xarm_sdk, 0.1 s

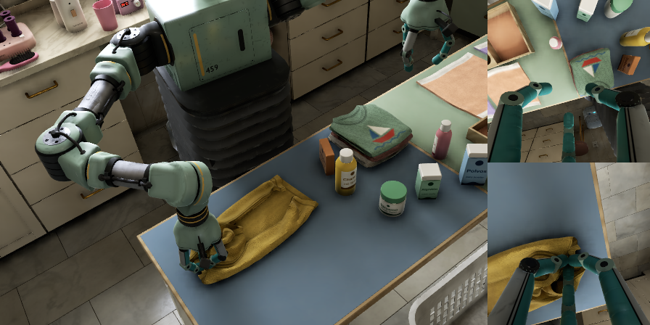R 548 -278 860, 2 -6 -100, -65 -76 3, 1, tips 0 -9 143, 7 3 143, -8 4 143. L 439 342 1069, 0 0 -100, 34 -94 0, 60, tips 0 38 147, 33 -19 147, -33 -19 147. Base. Camera 1144 -354 1704, -68 23 -70, 43 89 -12
right.set_servo_cartesian([548.2, -277.5, 860.0, 178.2, -3.3, -40.8])
right.set_gripper_position(8)
right.move_thumb(0.0, -9.3, 143.2)
right.move_index(7.4, 3.4, 142.6)
right.move_middle(-7.8, 3.9, 143.1)
left.set_servo_cartesian([438.7, 341.7, 1068.9, 179.9, 0.0, 20.0])
left.set_gripper_position(357)
left.move_thumb(0.0, 37.7, 146.7)
left.move_index(32.9, -18.8, 146.7)
left.move_middle(-32.7, -19.1, 147.1)
base.move(0.0, 0.0, 0.0)

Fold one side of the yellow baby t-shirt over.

right.set_servo_cartesian([545.9, -270.3, 879.8, 176.5, -6.2, -40.6])
right.set_gripper_position(52)
right.move_thumb(0.0, 6.1, 134.0)
right.move_index(-12.7, -7.6, 127.5)
right.move_middle(14.1, -8.0, 126.9)
left.set_servo_cartesian([438.8, 341.5, 1068.8, 179.9, 0.0, 20.0])
left.set_gripper_position(359)
left.move_thumb(0.0, 37.8, 146.7)
left.move_index(33.0, -19.4, 146.6)
left.move_middle(-32.8, -19.2, 147.0)
